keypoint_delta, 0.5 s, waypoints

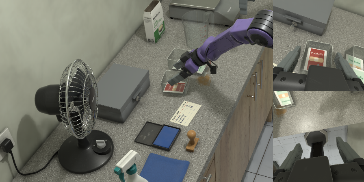R 307 971 1613, 0 100 0, 46 0 89, 94. L -12 1146 1446, -73 65 22, 29 0 96, 94. Camera 1229, -9 64 76, 99 15 0

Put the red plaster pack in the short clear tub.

R500500500 L530382445559545491543543496
